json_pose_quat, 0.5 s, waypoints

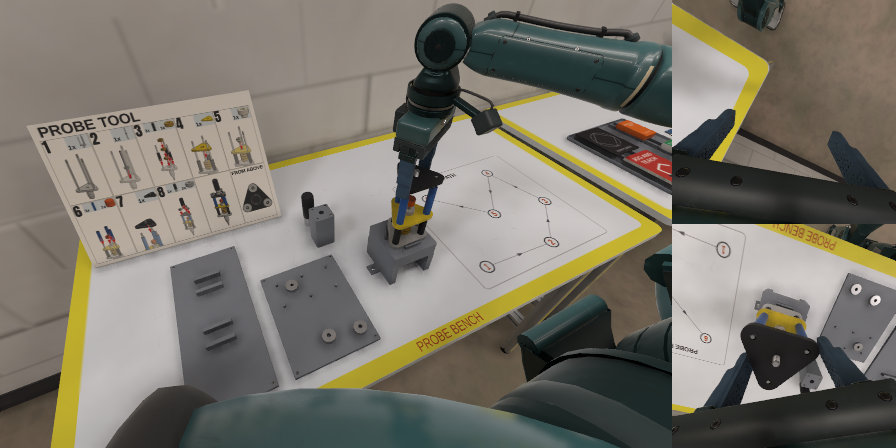R 425 -337 1036, 0 0 -100, -50 87 0, 76. L 278 360 967, 0 -1 -100, -29 96 0, 110. Base. Head -26 46. Camera 102 -35 1357, 63 -30 -72, -43 -90 0
{"right": {"position": [0.425, -0.337, 1.036], "rotation": [0.000, 0.258, -0.966, 0.002], "gripper": 0.076}, "left": {"position": [0.278, 0.360, 0.967], "rotation": [0.000, 0.147, -0.989, 0.003], "gripper": 0.110}, "base": [0.000, 0.000, 0.000], "head": [-0.450, 0.798]}

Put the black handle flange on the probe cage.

{"right": {"position": [0.424, -0.338, 1.033], "gripper": 0.067}}
